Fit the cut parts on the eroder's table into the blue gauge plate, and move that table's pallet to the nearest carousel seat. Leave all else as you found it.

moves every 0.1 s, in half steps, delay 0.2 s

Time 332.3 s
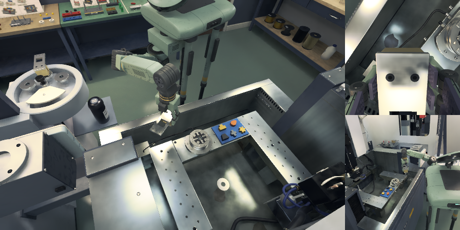C554 R503661367504600505581500441052e445634430

R418484528502558499500
R421484527500558500500e449508547
R419486526500560500500e452512543
R419490524500558500500e460500551
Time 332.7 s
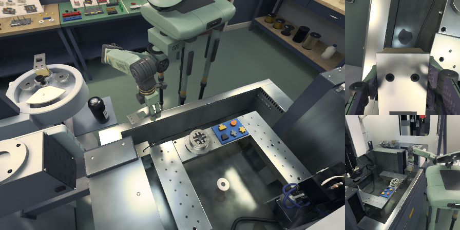C554 R485660373507600503546500411052e433634441

R422488523500558500500e468488558
R422484523499558502500e475484557
R422482523502558501500e473498549
R421484525502558501500e470510542
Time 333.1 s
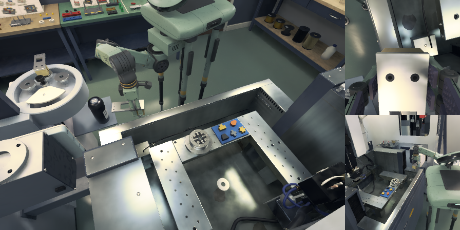C554 R467659378508600499503499400052e424634453

R423488527500558500500
R422490531499560502500
R425486532499558502500
R425484534500558500500
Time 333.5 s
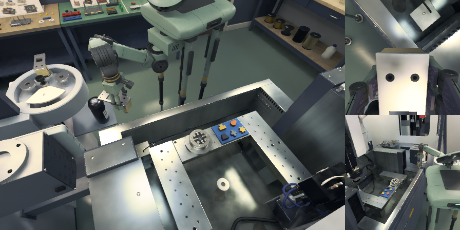C554 R450657383507600496459500409052e418635464

R424482538502558501500
R423480542502558501500e491498549
R426480545500558500500e486510544
R428482547500558500500
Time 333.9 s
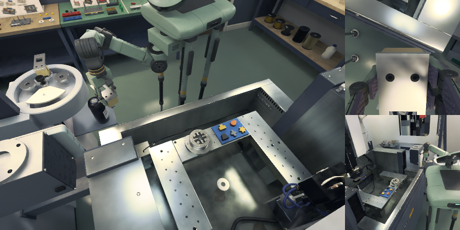C554 R433656391505600494424500435052e416633476

R427482551502560501500
R430478554502560501500
R430476556502558501500
R427476557500558500500
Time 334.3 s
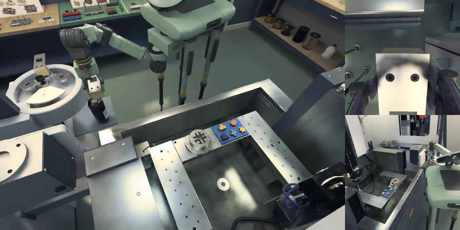C554 R417653401502600493403500475052e415632487

R427478559500560500500
R424480561501558502500
R415482563501554502500e504498534
R407486563500548500500e499506527
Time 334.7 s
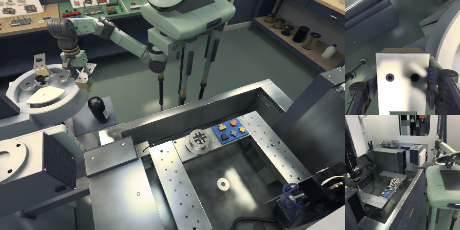C554 R401650413499600492402501519052e417630498

R408490559501540498500e501506519
R414492552502532501500e500502506
R418490547501526502500e500502500
R426490539499520502500e498502493
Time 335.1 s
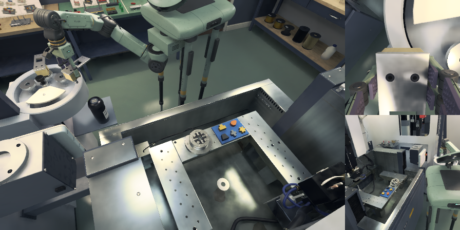C554 R381649426497600493414501552052e416631502

R436490533500516500500e499500487
R447490528502512501500e500502484
R461490523502510501500e502500486
R471492517502508501500e503500488
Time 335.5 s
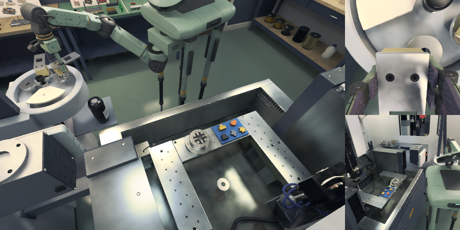C554 R365649434496600494423501564052e415632500

R483492510499504502500e500498492
R493492504e501500496
Re501498496
hold
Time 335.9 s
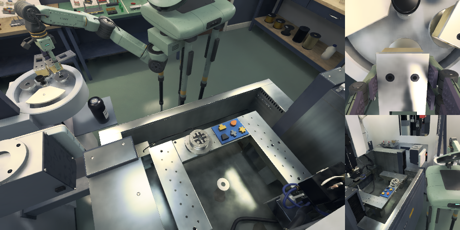C554 R359649438495600494426500568052e415632500

hold
R502492501501500498500
hold
R503496503
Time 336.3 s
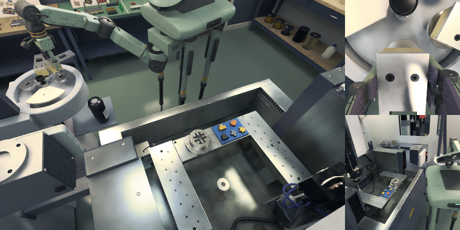C554 R359649438495600494426500568052e415632499

R503500505502500501500
R502502507
R503502505501500498500
R503502503501500498500
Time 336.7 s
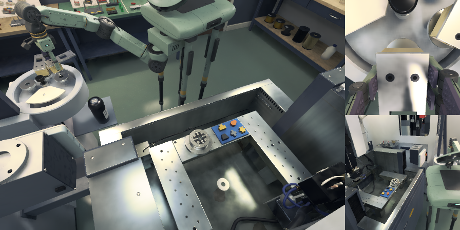C554 R359650438495600495426500568052e415633500

R501502502
R501502502
R502502501
R502500501
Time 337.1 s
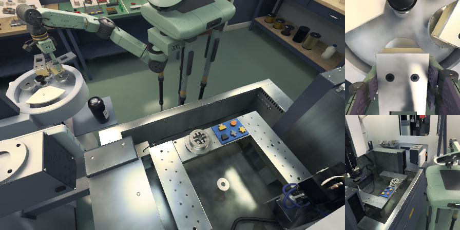C554 R359653438496600495426500568052e414634502

R502500501
R502502501
R502502501
R502502501
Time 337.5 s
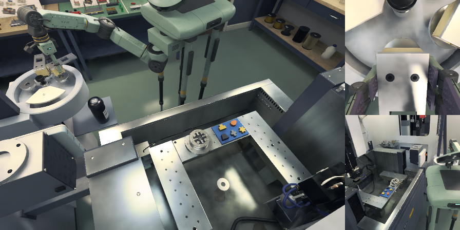C554 R359655438496600495426500568052e414635503

R501502502
R501502502
R501502502
R504502501
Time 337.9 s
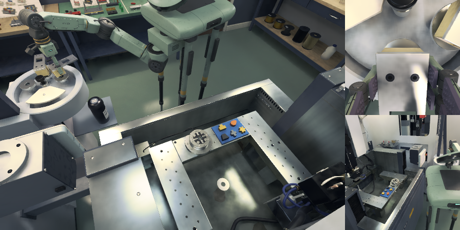C554 R359657438496600495426500568052e413636504

R504502501
R504500501
R501500502
R501502502
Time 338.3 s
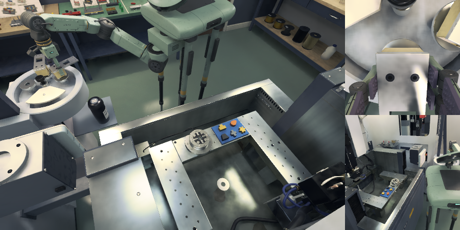C554 R359660438496600495427500568052e413637505

R501504502
R502502501
R500504500
hold
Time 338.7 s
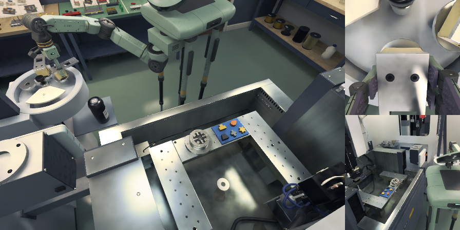C554 R359661439495600495426500568052e412638506

hold
R500494500
hold
hold
hold
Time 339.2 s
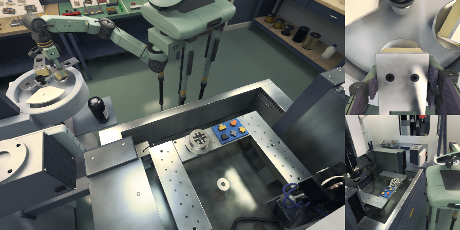C554 R359661439496600495427500568052e413638506

R502492501
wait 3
R502498501500500500522
hold
hold
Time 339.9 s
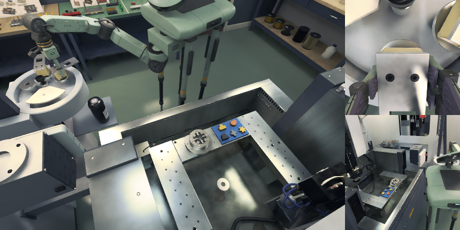C554 R359661439495600495426500568053e413638506

hold
hold
hold
R500500500500500500510
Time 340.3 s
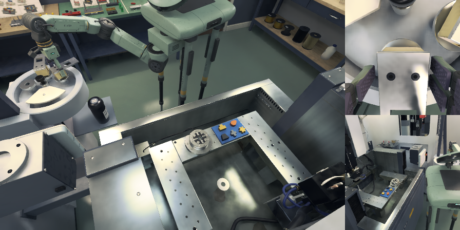C554 R359661439496600495426500568074e413638506

R499492502
R499482502
R502452501
R509428496
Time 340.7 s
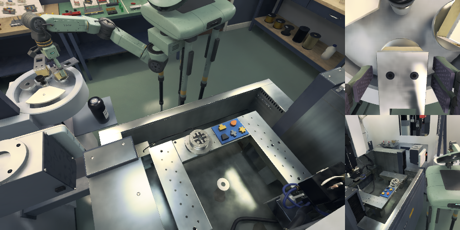C554 R359659439496600495427500568084e413637505

R538442481
R570476462
R586494454
R591496453
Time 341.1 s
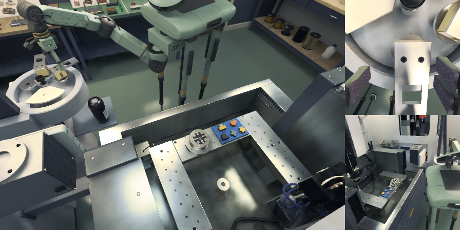C554 R367648435496600495426500568084e416631502

R589498453e502498499
R589500453e496502491
R584500454e498502485
R579498461e498498483
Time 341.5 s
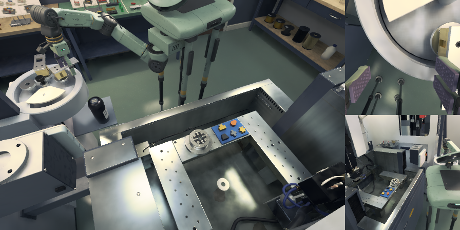C554 R386648425495600495427500568084e417630502

R567498466e499500481
R549498471e497500481
R532498479e498500485
R520500489e498500491
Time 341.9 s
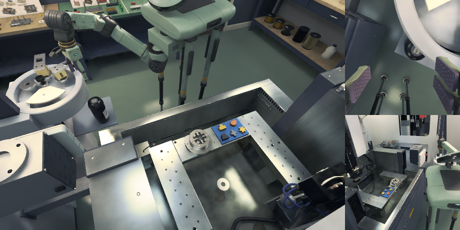C554 R401647417495600495427500568084e417630498

R512500495
hold
hold
hold
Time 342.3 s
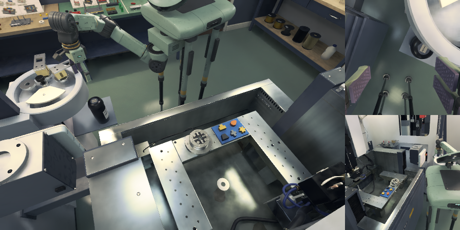C554 R403647416496600495426500568084e417629497

hold
hold
hold
hold
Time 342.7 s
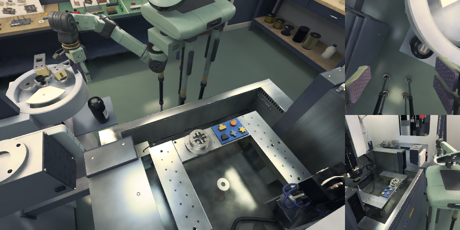C554 R403647416496600495426500568084e417630497

hold
hold
hold
hold
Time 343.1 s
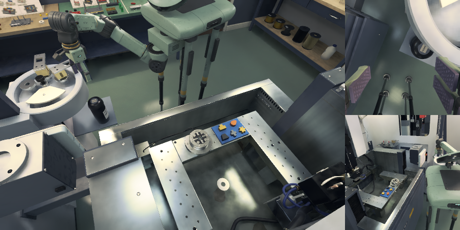C554 R403647416496600495426500568084e417630497

done
